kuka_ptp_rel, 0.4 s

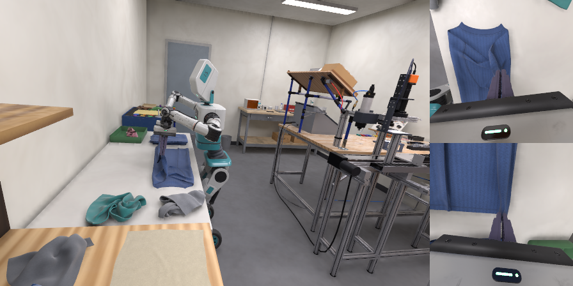R joints 113 28 -115 116 -89 68 -5, 428 -99 901, 19 0 -98, 98 -1 19, 4. L joints 81 83 -64 114 92 -101 -51, 387 419 980, 9 1 -100, 98 16 10, 4. Torso joints 330. Base. Camera 330 1712 1455, -19 -94 -29, -98 18 9

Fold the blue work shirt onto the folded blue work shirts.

R: PTP_REL {A1 -1.03, A2 -1.62, A3 0.75, A4 -9.49, A5 6.03, A6 1.31, A7 -9.26}
R: GRIP(2.6)
L: PTP_REL {A1 5.72, A2 -12.42, A3 -4.01, A4 -15.85, A5 -4.57, A6 -2.30, A7 -12.72}
L: GRIP(2.4)
